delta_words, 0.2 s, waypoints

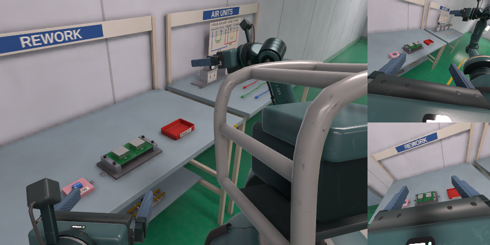R 74 225 808, -76 26 59, 62 6 78, 110. L -113 308 303, 8 26 96, 100 -3 -7, 110. Base. Camera 655, 1 49 87, 100 -1 0

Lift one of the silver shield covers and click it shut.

R right 0 L right 0 B521480479
